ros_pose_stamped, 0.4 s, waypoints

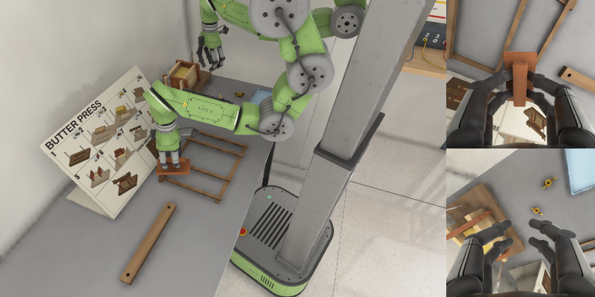R 490 -82 157, 0 0 -100, -99 17 0, 28, tips 19 -22 147, 18 22 146, -18 21 146, -18 -22 146. L 302 348 86, 0 1 -100, -62 78 1, 16, tips 18 15 146, 18 -17 146, -18 -17 146, -18 15 146. Base. Camera -200 742 819, 41 -54 -74, -79 -61 0
right_pose: {position: {x: 0.4899, y: -0.0823, z: 0.1568}, orientation: {x: -0.643, y: 0.766, z: -0.001, w: 0.002}}
right_gripper: {position: 0.0276}
right_thumb: {thumb_x: 0.0186, thumb_y: -0.0220, thumb_z: 0.1465}
right_index: {index_x: 0.0184, index_y: 0.0215, index_z: 0.1463}
right_middle: {middle_x: -0.0184, middle_y: 0.0215, middle_z: 0.1463}
right_ring: {ring_x: -0.0184, ring_y: -0.0217, ring_z: 0.1463}
left_pose: {position: {x: 0.3024, y: 0.3481, z: 0.0861}, orientation: {x: 0.331, y: -0.944, z: -0.007, w: 0.000}}
left_gripper: {position: 0.0161}
left_thumb: {thumb_x: 0.0185, thumb_y: 0.0146, thumb_z: 0.1460}
left_index: {index_x: 0.0184, index_y: -0.0175, index_z: 0.1458}
left_middle: {middle_x: -0.0184, middle_y: -0.0171, middle_z: 0.1460}
left_ring: {ring_x: -0.0184, ring_y: 0.0150, ring_z: 0.1462}
base: {forward: 0.0000, left: 0.0000, turn_left: 0.000}

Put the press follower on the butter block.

right_pose: {position: {x: 0.4691, y: -0.1045, z: 0.1418}, orientation: {x: -0.753, y: 0.658, z: 0.000, w: -0.001}}
right_gripper: {position: 0.0272}
right_thumb: {thumb_x: 0.0186, thumb_y: -0.0212, thumb_z: 0.1458}
right_index: {index_x: 0.0184, index_y: 0.0212, index_z: 0.1462}
right_middle: {middle_x: -0.0184, middle_y: 0.0211, middle_z: 0.1463}
right_ring: {ring_x: -0.0184, ring_y: -0.0213, ring_z: 0.1463}
left_pose: {position: {x: 0.3290, y: 0.2803, z: 0.0861}, orientation: {x: 0.393, y: -0.920, z: 0.000, w: -0.002}}
left_gripper: {position: 0.0014}
left_thumb: {thumb_x: 0.0183, thumb_y: -0.0007, thumb_z: 0.1392}
left_index: {index_x: 0.0184, index_y: 0.0061, index_z: 0.1352}
left_middle: {middle_x: -0.0184, middle_y: 0.0071, middle_z: 0.1345}
left_ring: {ring_x: -0.0184, ring_y: -0.0081, ring_z: 0.1351}
base: {forward: -0.0006, left: -0.0003, turn_left: 0.000}
